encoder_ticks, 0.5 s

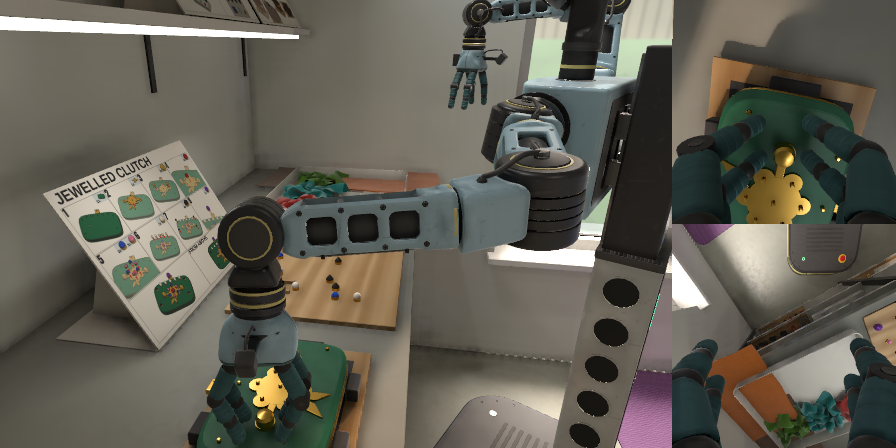R joints -1 140 24 115 -37 84 124, 365 -247 327, 0 0 -100, 0 100 0, 112, tips 19 -66 131, 19 66 131, -19 66 131, -19 -66 131. L joints 98 120 -101 80 -103 86 0, 155 730 76, -11 13 -99, 78 62 0, 31, tips 19 23 131, 19 -24 131, -19 -24 131, -19 24 131. Torso joints 631. Base. Camera -167 1001 476, 58 -73 -36, -78 -62 0
2033,3641,2319,3354,1630,3004,3454,112,19,-66,131,19,66,131,-19,66,131,-19,-66,131,3161,3410,903,2960,878,3022,2050,31,19,23,131,19,-24,131,-19,-24,131,-19,24,131,631,0,0,2048

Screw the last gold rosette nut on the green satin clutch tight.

2035,3643,2323,3345,1634,3013,3451,112,19,-66,131,19,66,131,-19,66,131,-19,-66,131,3159,3369,898,2896,915,3092,2529,31,19,23,131,19,-23,131,-19,-24,131,-19,24,131,626,0,0,2048
